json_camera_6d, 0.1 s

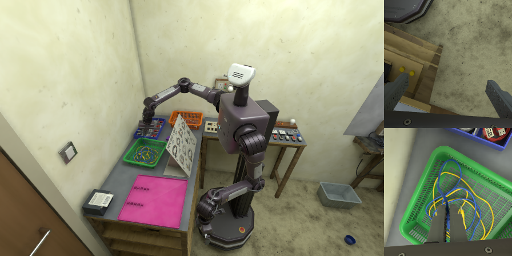R -368 48 1367, -30 75 60, 91 2 42, 4. L 62 536 921, 0 81 59, 19 58 -79, 110. Base. Camera 1818, 0 -81 -59
{"right": {"position": [-0.368, 0.048, 1.367], "rotation": [-0.302, -0.666, 0.682, 0.905, 0.024, 0.424], "gripper": 0.004}, "left": {"position": [0.062, 0.536, 0.921], "rotation": [0.982, -0.111, 0.154, 0.190, 0.581, -0.791], "gripper": 0.110}, "base": [0.000, 0.000, 0.000]}

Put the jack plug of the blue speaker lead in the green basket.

{"right": {"position": [-0.329, 0.081, 1.384], "rotation": [-0.092, -0.631, 0.770, 0.979, 0.085, 0.186], "gripper": 0.000}, "left": {"position": [0.063, 0.536, 0.921], "rotation": [0.982, -0.111, 0.154, 0.190, 0.581, -0.791], "gripper": 0.110}, "base": [0.000, 0.000, 0.000]}
